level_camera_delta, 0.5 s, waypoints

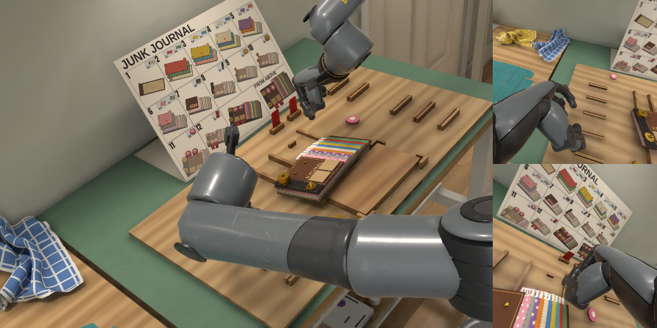R 44 682 1041, -3 100 4, -55 -5 83, 0, tips 35 45 86, 23 36 119, 6 43 75, -13 40 67. L -107 639 674, 42 78 47, 90 -39 -17, 18, tips 17 -22 107, 26 -70 109, 6 -44 75, -13 -40 67. Base. Camera 1581, -9 61 79, 99 14 0

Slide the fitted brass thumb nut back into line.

R497511517502469501500t490499496i501508504m500500500r500500501 L500500500500500500501t500500500i500500500m500500499r500500500 B500500500
